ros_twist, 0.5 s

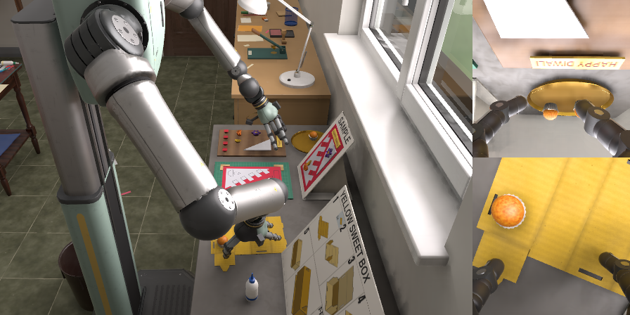R 335 -122 30, -14 26 -96, 88 48 0, 100, tips 0 -60 145, 23 103 129, 0 58 146, -23 103 129. L 511 431 68, 58 -9 -81, 15 99 0, 51, tips 0 35 145, 23 -102 129, 0 -34 147, -23 -101 131. Base. Camera 294 -985 963, 2 81 -58, 100 -3 -1

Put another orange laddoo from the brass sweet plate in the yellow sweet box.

right_twist: {linear: {x: 0.000, y: 0.000, z: 0.000}, angular: {x: 0.00, y: 0.00, z: 0.00}}
right_gripper: {position: 0.100}
right_thumb: {thumb_x: 0.000, thumb_y: 0.000, thumb_z: 0.000}
right_index: {index_x: 0.000, index_y: 0.000, index_z: 0.000}
right_middle: {middle_x: 0.000, middle_y: 0.000, middle_z: 0.000}
right_ring: {ring_x: 0.000, ring_y: 0.000, ring_z: 0.000}
left_twist: {linear: {x: 0.169, y: 0.092, z: 0.005}, angular: {x: -0.01, y: -0.06, z: 0.08}}
left_gripper: {position: 0.051}
left_thumb: {thumb_x: 0.000, thumb_y: 0.000, thumb_z: 0.000}
left_index: {index_x: 0.000, index_y: 0.000, index_z: 0.000}
left_middle: {middle_x: 0.000, middle_y: 0.000, middle_z: 0.000}
left_ring: {ring_x: 0.000, ring_y: 0.000, ring_z: 0.000}
cmd_vel: {linear: {x: 0.000, y: 0.000}, angular: {z: 0.000}}
